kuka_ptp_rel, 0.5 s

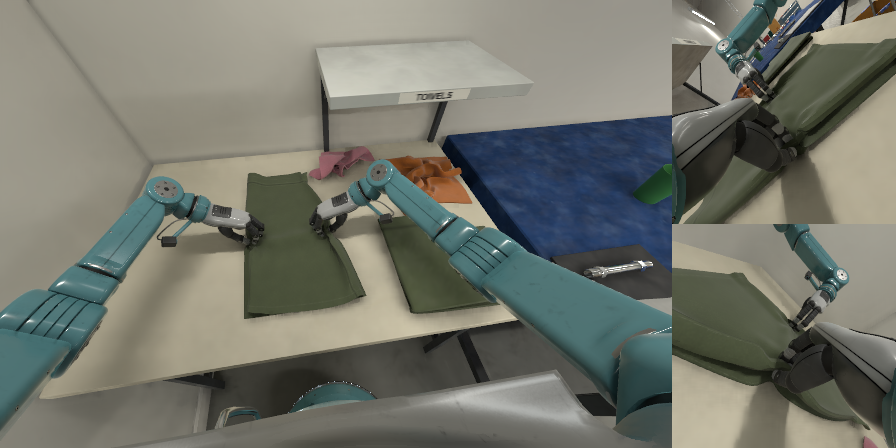R joints 52 11 -40 55 83 -71 -76, 536 -35 16, 0 24 -97, -1 97 24, 1, tips 15 40 123, 21 55 124, 4 57 124. L joints 51 25 -37 58 88 -78 -81, 536 169 16, 1 -18 -98, -2 98 -18, 6, tips 16 -38 122, 21 -56 124, 4 -61 124. Torso joints 307. Base. Head -8 52. Camera 142 -11 556, 61 -8 -79, -14 -99 0

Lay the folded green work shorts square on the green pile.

R: PTP_REL {A1 0.19, A2 -0.15, A3 -0.12, A4 -0.19, A5 -0.20, A6 -0.14, A7 0.28}
R: GRIP(0.0)
R: SET_thumb({thumb_x 2.3, thumb_y 17.3, thumb_z -10.9})
R: SET_index({index_x -0.8, index_y -11.7, index_z -6.7})
R: SET_middle({middle_x 0.0, middle_y -8.2, middle_z -3.0})
L: PTP_REL {A1 0.04, A2 -0.14, A3 0.17, A4 -0.58, A5 0.36, A6 -0.16, A7 -0.43}
L: GRIP(0.0)
L: SET_thumb({thumb_x 2.0, thumb_y -17.6, thumb_z -10.1})
L: SET_index({index_x -0.9, index_y 12.3, index_z -6.1})
L: SET_middle({middle_x 0.6, middle_y 8.3, middle_z -3.1})
